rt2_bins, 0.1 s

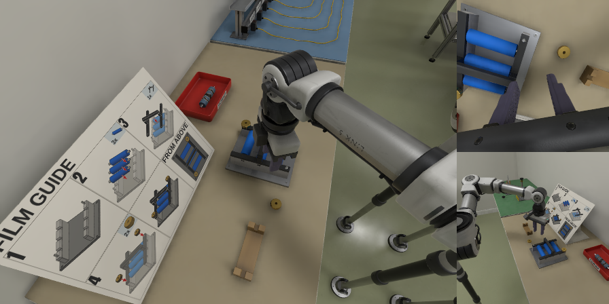R 610 129 127, 1 0 -100, -52 85 0, 40. Base. Camera 590 429 576, 22 -52 -82, -94 -33 -4

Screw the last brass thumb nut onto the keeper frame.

0 122 135 128 127 129 161 162 128 128 128
